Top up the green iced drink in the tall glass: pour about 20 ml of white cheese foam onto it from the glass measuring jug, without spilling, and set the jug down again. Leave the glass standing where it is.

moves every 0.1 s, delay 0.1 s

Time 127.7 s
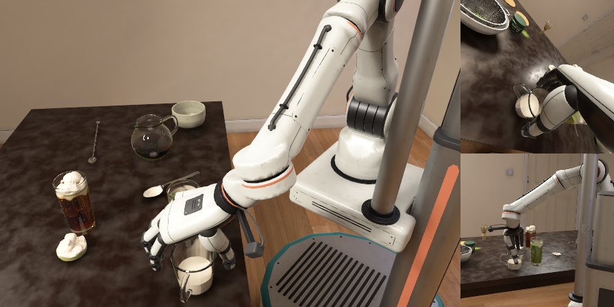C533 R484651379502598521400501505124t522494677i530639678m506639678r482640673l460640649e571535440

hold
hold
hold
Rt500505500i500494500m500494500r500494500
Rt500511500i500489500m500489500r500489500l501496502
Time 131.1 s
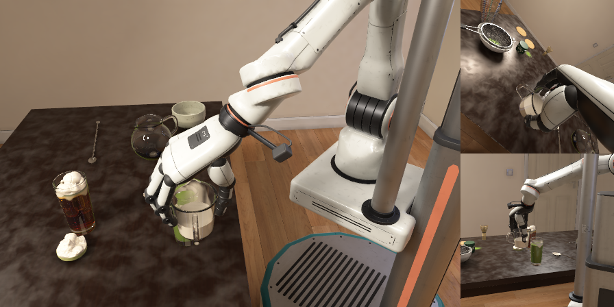C533 R486622387496599512404500471072t524519677i530611678m506614678r482606672l461609655e587526462

R502484514488489497500
R500487513489490497500t498540492
R499489512489491496500
R499491511489492496500
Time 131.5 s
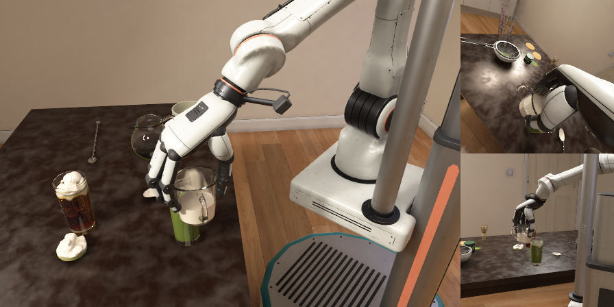C533 R486616392501600493411497454072t523519677i530611678m506614678r482606672l461609655e596525472

R499492510489493496500
R499493511489493495500
R498493512488492494500
R497493512486492493500
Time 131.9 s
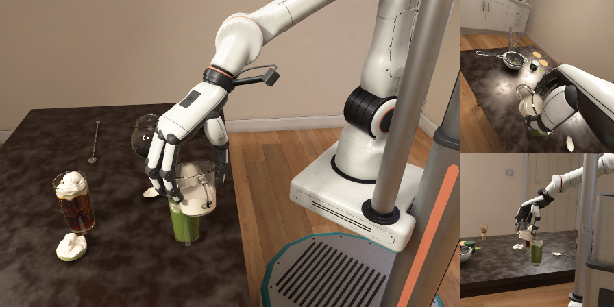C533 R486613396509597478418495444072t522519677i530610678m506614678r482606672l461609655e596525473

R496494512486492492500
R496495511486492491500
R496497511486493490500
R496498511486494490500
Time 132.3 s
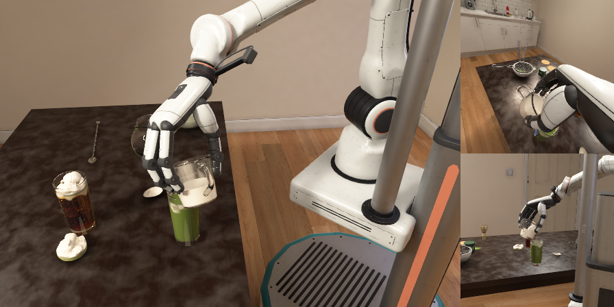C533 R485611399522590463423492436072t522519677i530610678m506614678r482606672l461609655e591525471

R496499511486495490500
R496500510487496490500
R496501508489497491500
R496501507491498492500
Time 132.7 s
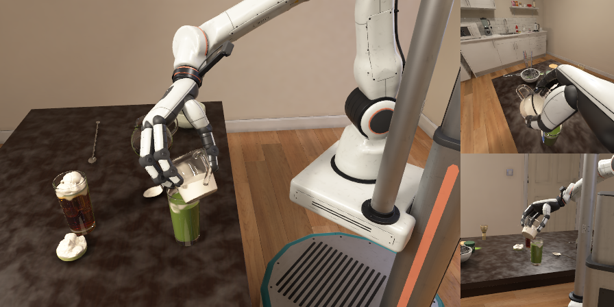C533 R484610402536577448427489432072t521519677i530610678m506614678r482606672l461609655e578527471

R498501505493498493500
R499501504494499495500
R499500503496500497500
R500500503498500498500
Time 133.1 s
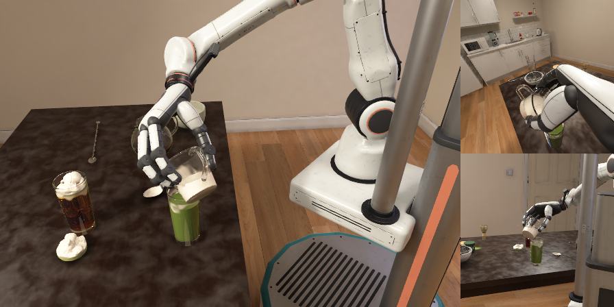C533 R483611404544568441427488432072t521519677i530610678m506614678r482606672l461609655e569529471

R501499502499500499500
R501499501
hold
hold
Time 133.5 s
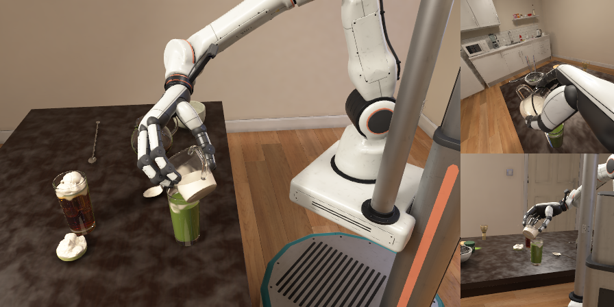C533 R483611404545567441427488432072t521519677i530610678m506614678r482606672l461609655e568529471

hold
hold
R502498500
hold
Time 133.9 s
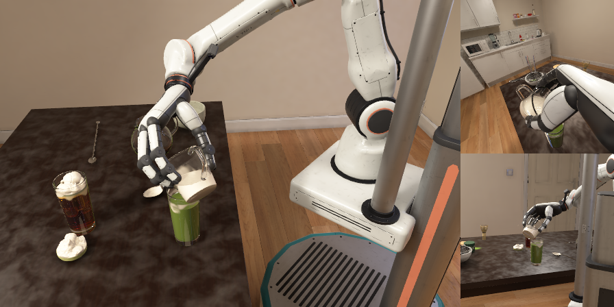C533 R483611404545567441427488432072t521519677i530610678m506614678r482606672l461609655e569529471

hold
hold
hold
hold
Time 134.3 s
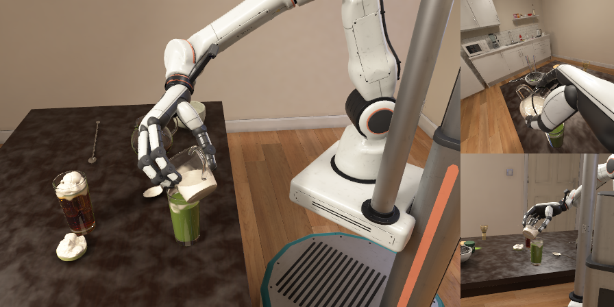C533 R483611404545567441427488432072t521519677i530610678m506614678r482606672l461609655e569529471

hold
hold
hold
hold
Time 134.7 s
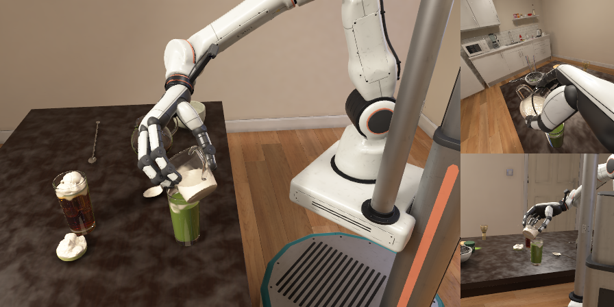C533 R483611404545567441427488432072t521519677i530610678m506614678r482606672l461609655e569529471

hold
hold
hold
hold
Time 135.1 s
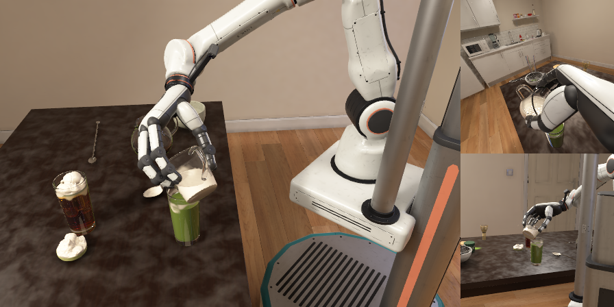C533 R483611404545567441427488432072t521519677i530610678m506614678r482606672l461609655e569529471

Rt502541492i498479497r502494499
hold
hold
hold
